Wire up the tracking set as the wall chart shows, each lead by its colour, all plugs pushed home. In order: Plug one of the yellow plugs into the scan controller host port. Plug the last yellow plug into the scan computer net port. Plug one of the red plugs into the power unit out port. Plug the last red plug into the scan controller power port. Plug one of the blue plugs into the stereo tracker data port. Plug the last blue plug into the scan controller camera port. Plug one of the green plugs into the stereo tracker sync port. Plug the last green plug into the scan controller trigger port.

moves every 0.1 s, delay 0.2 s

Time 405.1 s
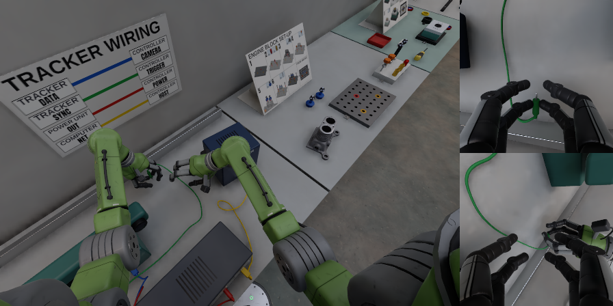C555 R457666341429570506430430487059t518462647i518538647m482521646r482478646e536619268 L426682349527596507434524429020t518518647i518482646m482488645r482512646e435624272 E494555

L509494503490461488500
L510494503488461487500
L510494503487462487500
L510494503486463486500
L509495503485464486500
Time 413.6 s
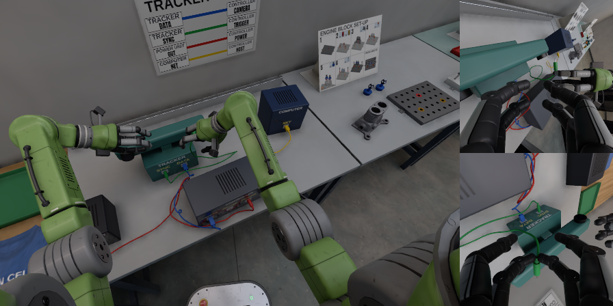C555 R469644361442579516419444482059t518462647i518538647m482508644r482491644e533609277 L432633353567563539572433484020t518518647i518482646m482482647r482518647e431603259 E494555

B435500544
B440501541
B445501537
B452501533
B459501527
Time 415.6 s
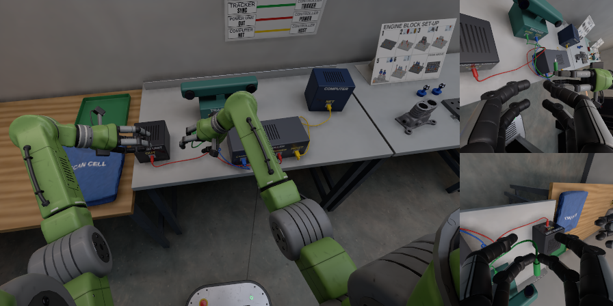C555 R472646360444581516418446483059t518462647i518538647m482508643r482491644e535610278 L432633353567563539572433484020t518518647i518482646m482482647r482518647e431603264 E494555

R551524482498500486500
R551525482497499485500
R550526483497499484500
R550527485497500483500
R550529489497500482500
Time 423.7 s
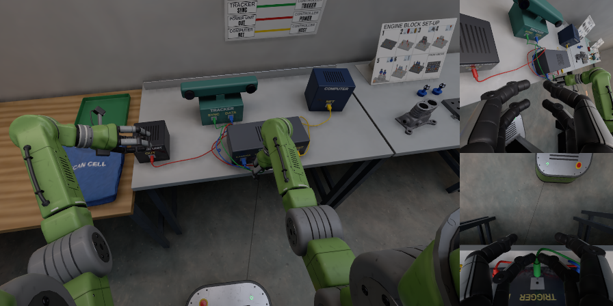C555 R534688358500600501402500482059t518462647i518538647m482509644r482491644e542617281 L432633353567563539572433484020t518518647i518482646m482482647r482518647e430603263 E494555

R499500504
R499499504
R500499504
R500499504
R500498505
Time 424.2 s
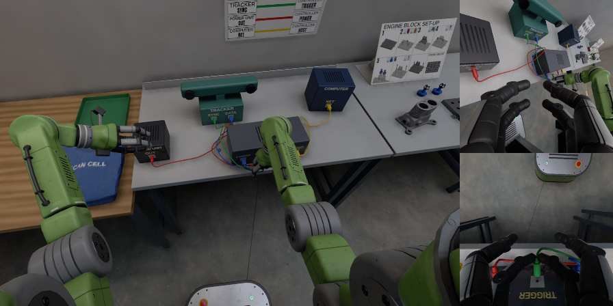C555 R533688360500600501401500483059t518462647i518538647m482509644r482491644e542616284 L432633353567563539572433484020t518518647i518482646m482482647r482518647e430603263 E494555

R499498506
hold
hold
hold
R499497502
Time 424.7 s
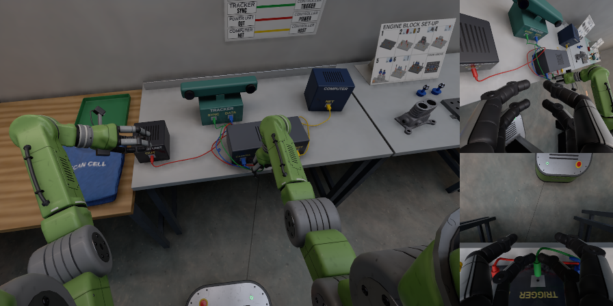C555 R533689362501600500401501483059t518462647i518538647m482509644r482491644e541616286 L432632354567563539573433484020t518518647i518482646m482482647r482518647e430603265 E494555

R500497499
R500497497
R501498495
hold
hold
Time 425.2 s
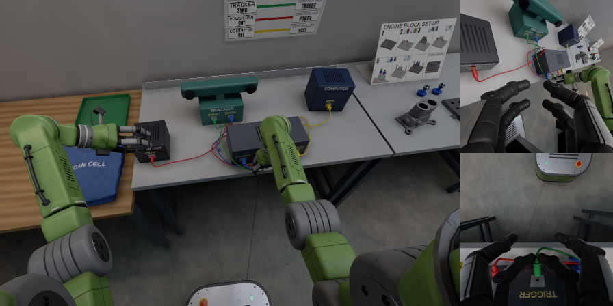C555 R533688360500600501401501483059t518462647i518538647m482509644r482491644e542616283 L432633354567563539572433484020t518518647i518482646m482482647r482518647e430603264 E494555

hold
hold
R501500500502500500500
R500500502504500500500
R500500503
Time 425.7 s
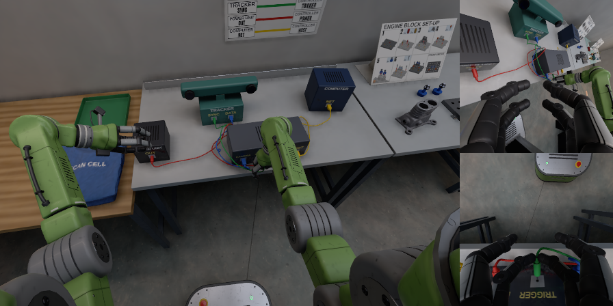C555 R534688360500600501401500483059t518462647i518538647m482509644r482491644e542617282 L432633353567563539572433484020t518518647i518482646m482482647r482518647e430603263 E494555

R499499503
R500499504
R500499504
R500499503
hold
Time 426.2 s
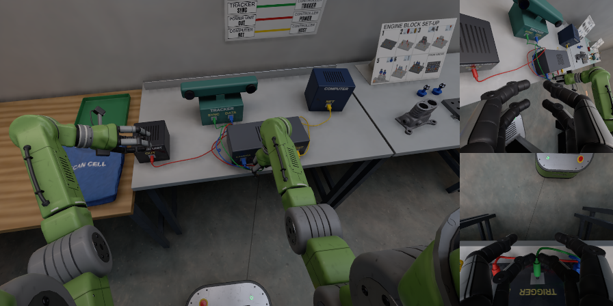C555 R533688362500600504401501483059t518462647i518538647m482509644r482491644e542617283 L432633353567563539572433484020t518518647i518482646m482482647r482518647e430603264 E494555

hold
hold
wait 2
R499498503
R498498505
R498497507
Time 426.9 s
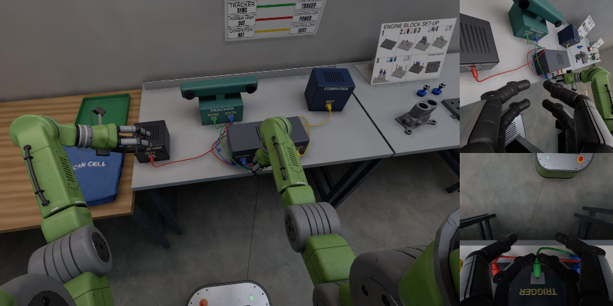C555 R533688362500600504401501483059t518462647i518538647m482509644r482491644e542617283 L432633354567563539572433484020t518518647i518482646m482482647r482518647e430603264 E494555

R499498506
R499497507
R498496509
R498496510
R498496511502501501500
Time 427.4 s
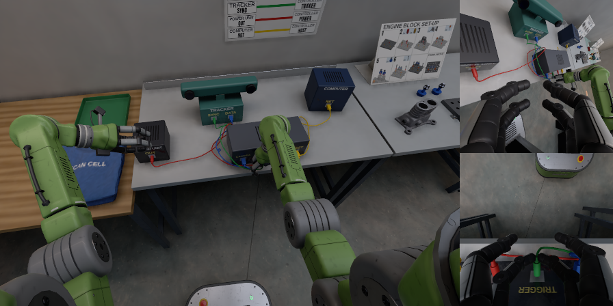C555 R533688364501600503401501483059t518462647i518538647m482509643r482491644e541616286 L432632354567563539573433484020t518518647i518482646m482482647r482518647e430603264 E494555

hold
hold
hold
R499497504
R500498501
R500498499
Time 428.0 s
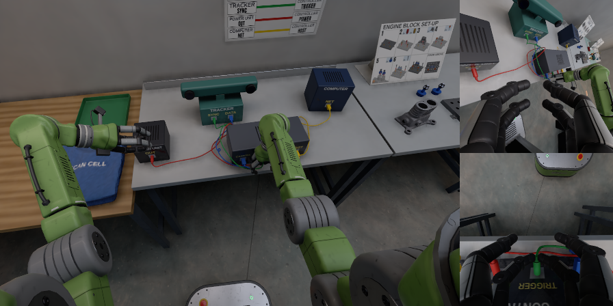C555 R532688366500600504401501484059t518462647i518538647m482509643r482491644e541616287 L432633354567563539572433484020t518518647i518482646m482482647r482518647e430603265 E494555

R500499497
hold
hold
hold
Rm500508499r500492499
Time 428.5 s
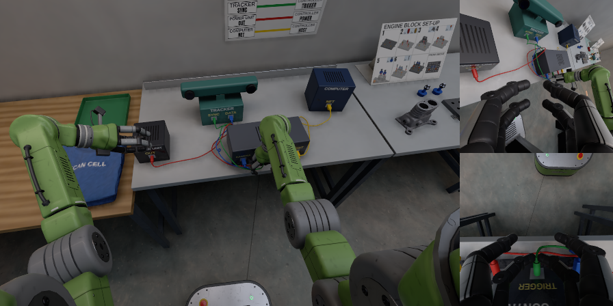C555 R533688364500600505401501484059t518462647i518538647m482508643r482491644e542616284 L432633353567563539572433484020t518518647i518482646m482482647r482518647e430603263 E494555

hold
Rm500508498r500492498
Rm500511501r500489500
Rm500508503r500493503
Rm500504504r500497504
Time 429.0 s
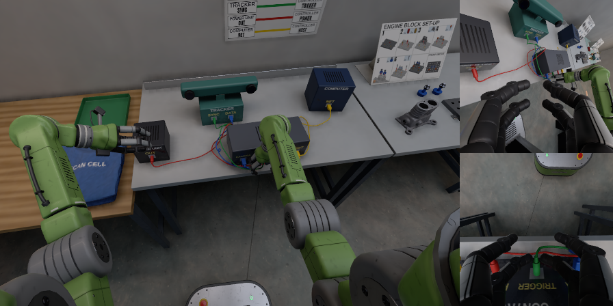C555 R532688364500600505401501484059t518462647i518538647m482516642r482484642e542616284 L432633353567563539572433484020t518518647i518482646m482482647r482518647e430603263 E494555

hold
hold
R501499499m500499501r500501501
hold
hold
hold
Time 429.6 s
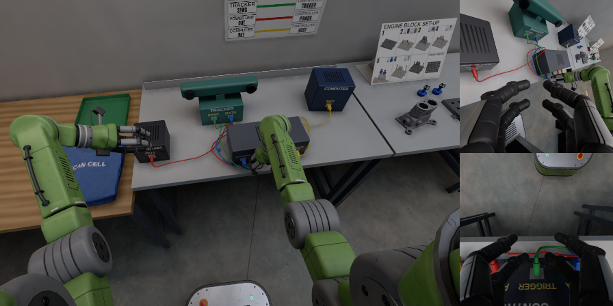C555 R533688364500600505401501484059t518462647i518538647m482521647r482479647e542616284 L432633353567563539572433484020t518518647i518482646m482482647r482518647e430603263 E494555

R502488490
R503474483
R503460481
R502451485
R501446490
R500446495
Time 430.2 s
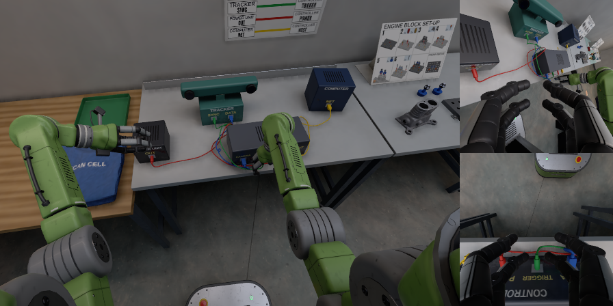C555 R533676358500600506401501484059t518462647i518538647m482521647r482479647e542613277 L432633353567563539572433484020t518518647i518482646m482482647r482518647e430603263 E494555

R499453498
R499464498
R500480498
hold
R501498498
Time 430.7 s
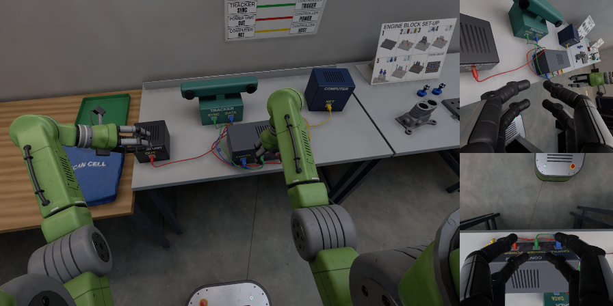C555 R533654356500600506401501484059t518462647i518538647m482521647r482479647e542605277 L432633353567563539572433484020t518518647i518482646m482482647r482518647e430603263 E494555

hold
hold
hold
hold
hold
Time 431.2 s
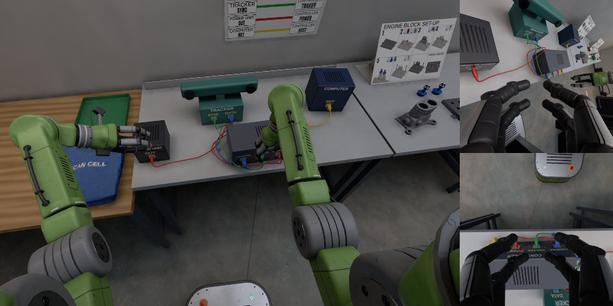C555 R533653356500600505401501484059t518462647i518538647m482521647r482479647e542604278 L432633353567563539572433484020t518518647i518482646m482482647r482518647e430603264 E494555

hold
hold
hold
hold
hold
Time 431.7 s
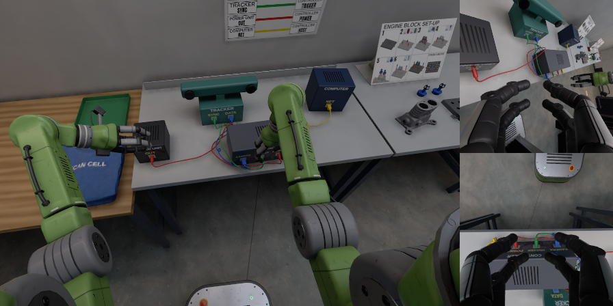C555 R533653356500600505401501484059t518462647i518538647m482521647r482479647e542604278 L432633353567563539572433484020t518518647i518482646m482482647r482518647e430603263 E494555

done
